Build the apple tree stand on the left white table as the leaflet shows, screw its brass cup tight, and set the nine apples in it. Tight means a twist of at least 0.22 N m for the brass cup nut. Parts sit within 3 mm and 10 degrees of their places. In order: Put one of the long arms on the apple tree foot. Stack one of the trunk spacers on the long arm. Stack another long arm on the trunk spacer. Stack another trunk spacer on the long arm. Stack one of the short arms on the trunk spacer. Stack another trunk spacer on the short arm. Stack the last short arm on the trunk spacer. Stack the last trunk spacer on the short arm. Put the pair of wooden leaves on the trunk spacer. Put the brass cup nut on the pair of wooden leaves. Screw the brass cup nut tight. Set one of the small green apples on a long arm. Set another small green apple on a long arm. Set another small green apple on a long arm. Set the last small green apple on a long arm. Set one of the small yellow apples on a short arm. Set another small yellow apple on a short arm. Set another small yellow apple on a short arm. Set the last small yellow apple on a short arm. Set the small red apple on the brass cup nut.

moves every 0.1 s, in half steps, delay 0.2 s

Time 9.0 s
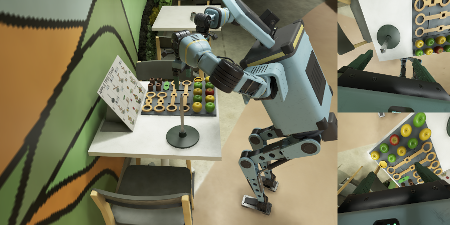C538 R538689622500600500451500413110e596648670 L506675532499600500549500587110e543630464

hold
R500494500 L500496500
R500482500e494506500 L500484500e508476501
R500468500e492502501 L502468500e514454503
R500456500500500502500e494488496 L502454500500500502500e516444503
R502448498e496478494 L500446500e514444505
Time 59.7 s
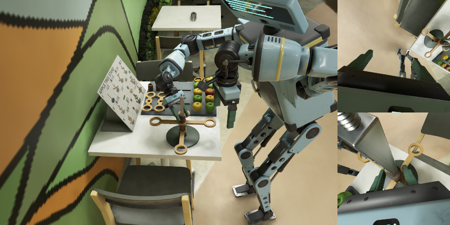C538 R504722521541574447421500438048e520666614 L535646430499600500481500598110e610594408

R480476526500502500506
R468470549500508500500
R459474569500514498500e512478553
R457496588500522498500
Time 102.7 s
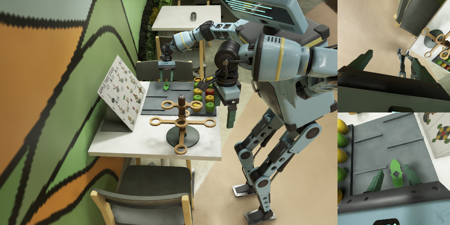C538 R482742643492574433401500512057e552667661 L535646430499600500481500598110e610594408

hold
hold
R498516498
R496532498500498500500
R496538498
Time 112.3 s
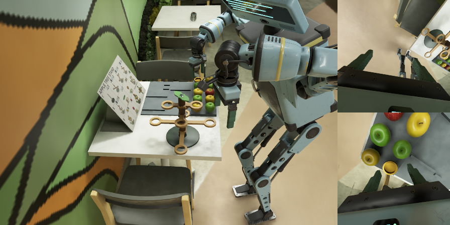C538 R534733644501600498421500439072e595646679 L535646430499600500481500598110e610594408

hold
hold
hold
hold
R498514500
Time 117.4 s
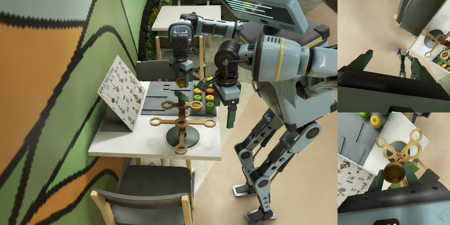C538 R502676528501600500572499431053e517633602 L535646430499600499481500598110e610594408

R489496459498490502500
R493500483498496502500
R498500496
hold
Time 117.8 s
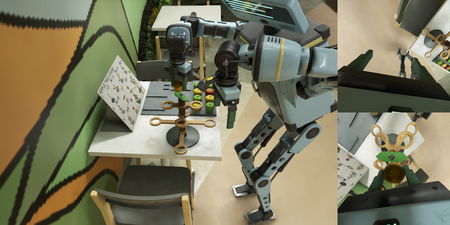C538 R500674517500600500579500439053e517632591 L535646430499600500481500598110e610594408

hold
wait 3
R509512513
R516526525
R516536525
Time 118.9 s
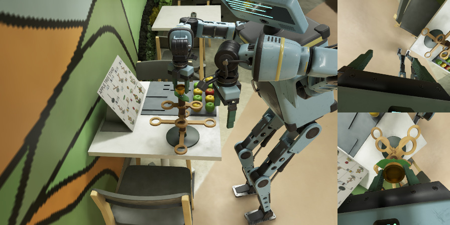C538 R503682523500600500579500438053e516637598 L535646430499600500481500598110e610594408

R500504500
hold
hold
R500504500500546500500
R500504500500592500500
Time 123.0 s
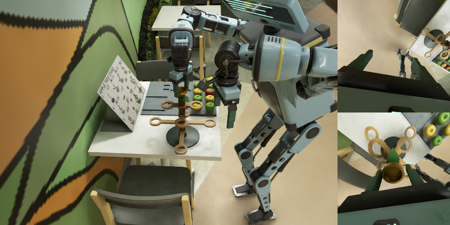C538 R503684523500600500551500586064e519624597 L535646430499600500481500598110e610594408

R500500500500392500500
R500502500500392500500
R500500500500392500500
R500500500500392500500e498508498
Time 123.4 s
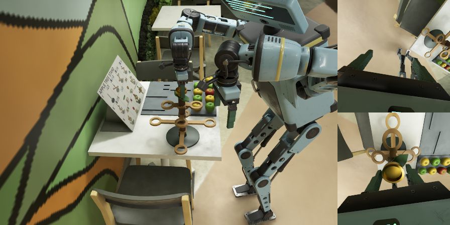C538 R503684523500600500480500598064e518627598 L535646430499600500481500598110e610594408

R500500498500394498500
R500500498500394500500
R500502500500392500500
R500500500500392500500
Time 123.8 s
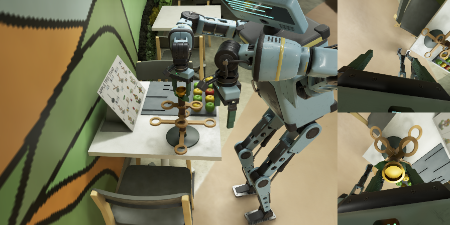C538 R503684523500600500410500543064e517630598 L535646430499600500481500598110e610594408

R500500500500392500500
R500500500500392500500e498508500
R500500500500392500500
R500500500500392498500
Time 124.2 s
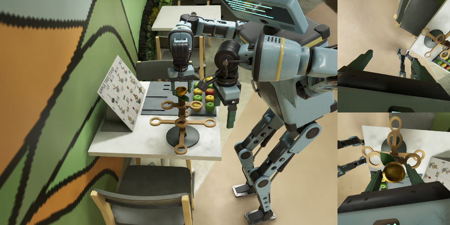C538 R503684523500600500407500462064e517633598 L535646430499600500481500598110e610594408

R500500500500392498500
R500500500500392500500e500504500
R500500500500392500500
R500500500500394500500
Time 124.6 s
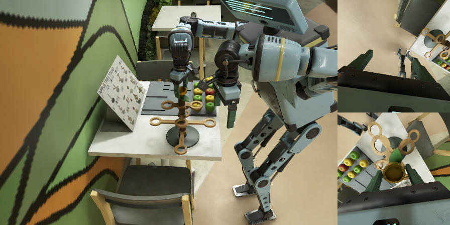C538 R503685523500600500465500406064e516635598 L535646430499600500481500598110e610594408

R500502500500400500500
R500500500500438500500
R500500500500480500500
hold
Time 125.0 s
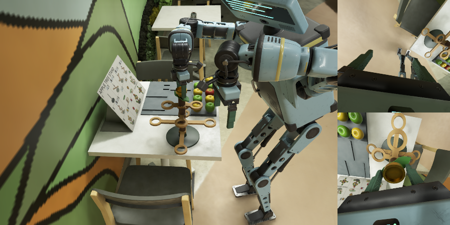C538 R503684523500600500539500408064e516637598 L535646430499600500481500598110e610594408

R500500500500500500460
R500500500500500500460
R500500500500500500460
R500500500500500500490
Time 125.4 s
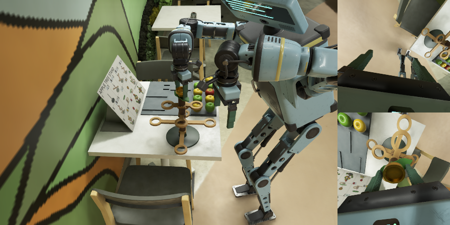C538 R503684523500600500543500410063e516637598 L535646430499600500481500598110e610594408

R500500500500508500490
R500500500500546500490
R500500500500588500500e502486502
R500500502500606500500
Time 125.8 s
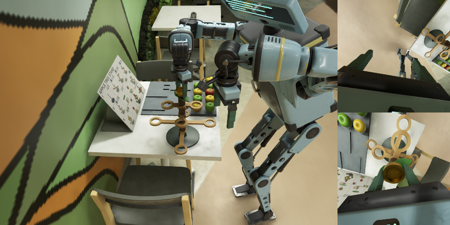C538 R503684523500600500541500409053e516637598 L535646430499600500481500598110e610594408

R500500502500608500500
R500500502500606500500
R500500502500606500500
R500500502500608500500
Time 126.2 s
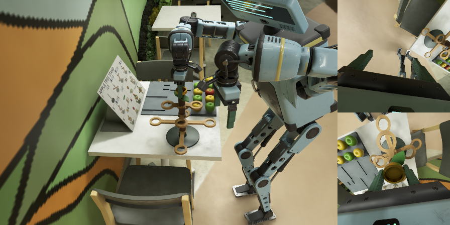C538 R503684522500600500459500409053e516634598 L535646429499600500481500598110e610594408

R500500502500608500500e502486500
R500500504500608500500
R500500504502608500500
R500500504502608500500
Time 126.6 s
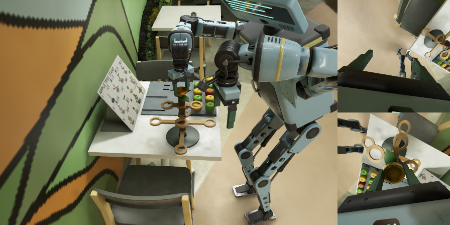C538 R503684522500600500405500468053e517632598 L535646429499600500481500598110e610594408

R500500504502608500500e504482502
R502500504502608500500
R502500504502608500500
R502500504502608500500
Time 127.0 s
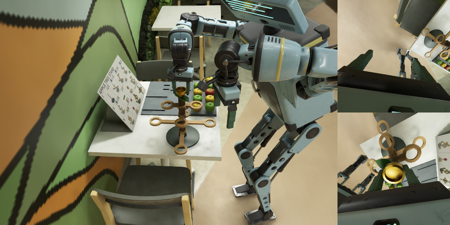C538 R503684522500600500413500549053e517629598 L535646429499600500481500598110e610594408

R502500504502608500500
R502500504502608500500
R502500504502608500500e504482498
R502500504502608500500
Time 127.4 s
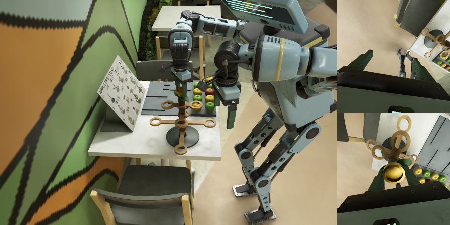C538 R503685522500600499477500597053e518627598 L535646430499600500481500598110e610594408

R502500502502608500500
R502500502502606500500
R502500502502600500500e506480494
R502500502502562500500
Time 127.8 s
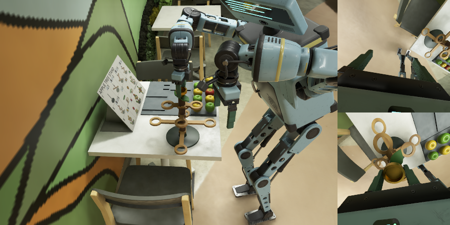C538 R503685522500600500556501583053e519623597 L535646430499600500481500598110e610595408

R502500502500520498500
R502500502500504498500
hold
hold
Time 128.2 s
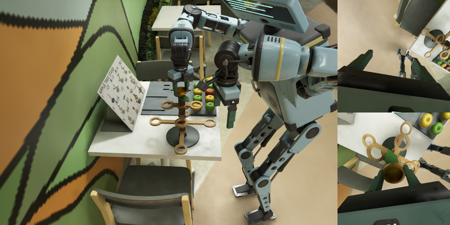C538 R503685522500600500583501556053e519622597 L535646430499600500481500598110e610594408

R502500502502498500511
hold
hold
hold
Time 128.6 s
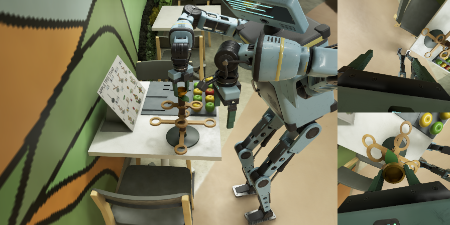C538 R503685523500600500583500556060e519622597 L535646430499600500481500598110e610594408

R500498498500492498500
R500500500500454498500
R500500500500414500500
R500500500498396500500
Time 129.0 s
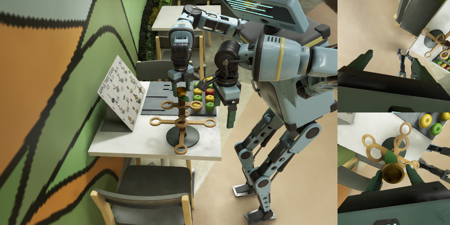C538 R503684523500600500581500558064e519622597 L535646430499600500481500598110e610594408

R500500500498392500500
R500500500500392500500e498508504
R500500500500392500500
R500500500500392500500
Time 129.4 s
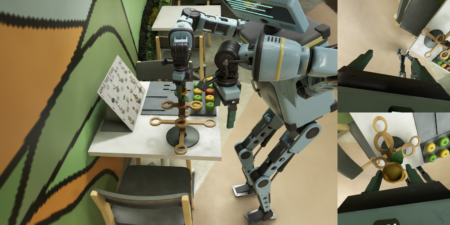C538 R503684523500600500511500599064e518626598 L535646430499600500481500598110e610594408

R500500500500392500500
R500500500500392500500
R500500500500394500500
R500500500500394500500
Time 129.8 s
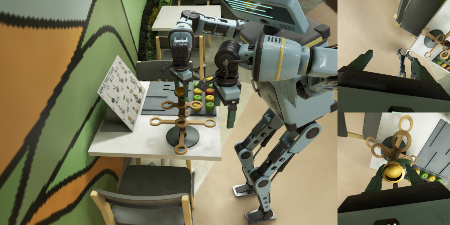C538 R503684523500600500434500575064e517629598 L535646430499600500481500598110e610594408

R500502498500392500500
R500500500500392498500e498508498
R500500500500392498500
R500500500498392500500
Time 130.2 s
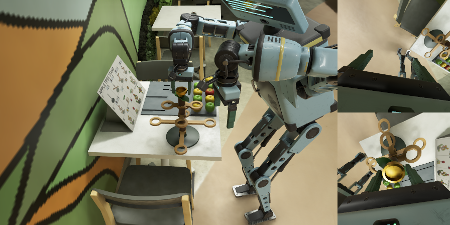C538 R503685523500600500400500503064e517632598 L535646430499600500481500598110e610594408

R500500500498392500500
R500500500500392500500e500504498
R500500500500392500500
R500500500500392500500
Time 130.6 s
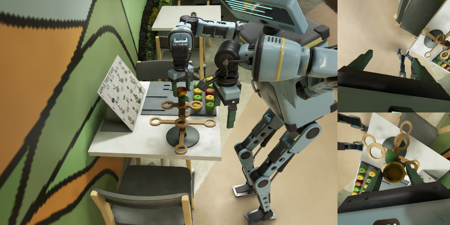C538 R503685523500600500431500428064e516634598 L535646430499600500481500598110e610594408

R500502500500394500500
R500498498500394500500
R500500500500400500500
R500502500500438500500
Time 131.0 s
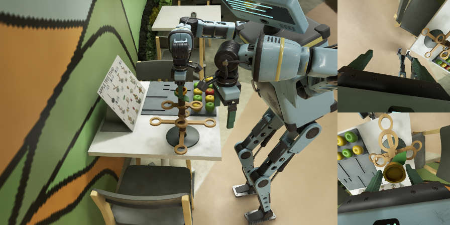C538 R503684523500600500506500400064e516636598 L535646430499600500481500598110e610594408

R500500500500478500500
hold
R500500500500502500460
R500500500500502500460
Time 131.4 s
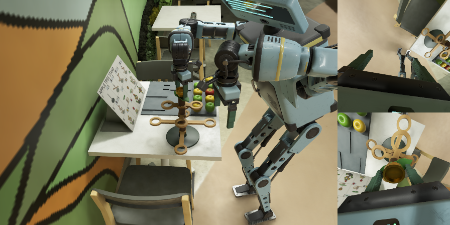C538 R503684523500600500543500410064e516637598 L535646430499600500481500598110e610594408

R500500500500500500460
R500500500500500500490
R500500500500508500490
R500500500500546500490e500492498
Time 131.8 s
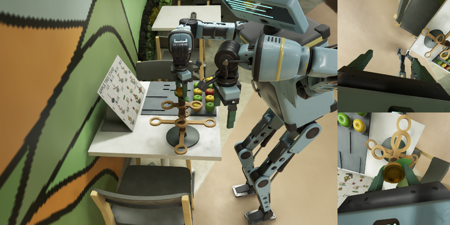C538 R503684523500600500543500410052e516637598 L535646430499600500481500598110e610594408

R500500500500586500500
R500500502502604500500
R500500502502608500500
R500500502502608500500e502488498
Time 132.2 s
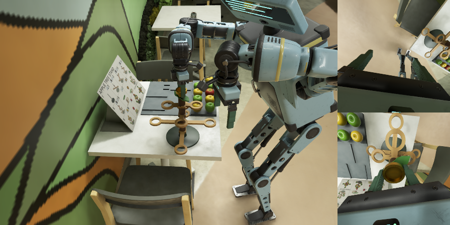C538 R503684522500600500499500400052e516636598 L535646430499600500481500598110e610594408

R500500502502608500500
R500500502502608500500
R500500502502608500500
R500500504502608500500e502486498
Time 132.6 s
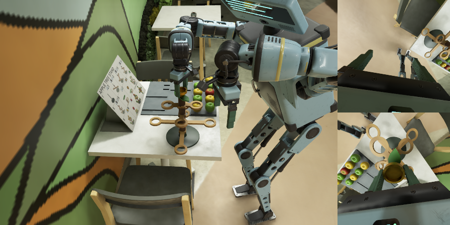C538 R503685522500600499426499433052e517634598 L535646429499600500481500598110e610594408

R500500504502608500500
R500500504502608500500
R500500504502608498500e504482500
R502500504502608498500
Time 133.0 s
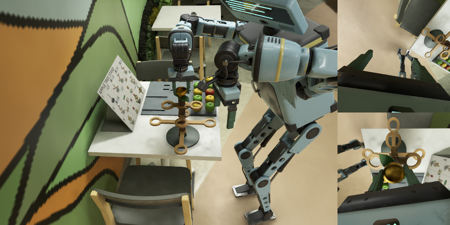C538 R503685522499600499400500510052e517632598 L535646429499600500481500598110e610594408

R502500504502608498500
R502500504500608498500
R502500504500608498500
R502500504500608498500
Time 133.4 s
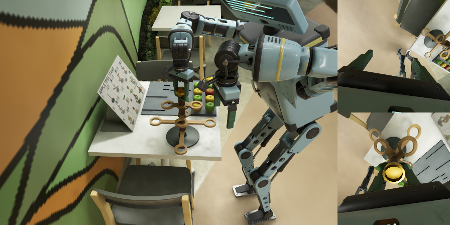C538 R503685522499600500432500573052e518629598 L535646429499600500481500598110e610594408

R502500504500608498500
R502500502500608500500e504478498
R502500502500608500500
R502500502500608500500
